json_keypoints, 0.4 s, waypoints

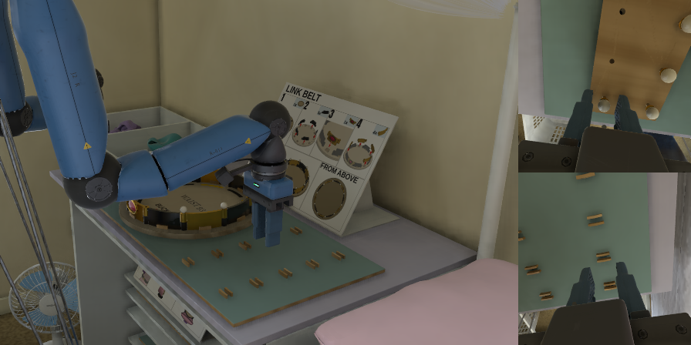R 437 -286 112, 0 0 -100, 0 -100 0, 30. L 371 439 55, 0 0 -100, 0 -100 0, 30. Base. Camera -214 -1191 648, 54 77 -34, 82 -57 2
{"right": {"points": [436.8, -285.8, 232.0, 436.8, -260.8, 112.0, 436.6, -310.6, 112.0]}, "left": {"points": [371.2, 439.2, 175.2, 370.9, 414.0, 55.2, 370.9, 464.2, 55.2]}, "base": [0.0, 0.0, 0.000]}

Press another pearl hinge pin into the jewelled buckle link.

{"right": {"points": [436.8, -285.9, 232.0, 436.8, -260.9, 112.0, 436.6, -310.7, 111.9]}, "left": {"points": [371.1, 439.1, 176.0, 370.9, 428.1, 56.1, 370.9, 450.0, 56.0]}}
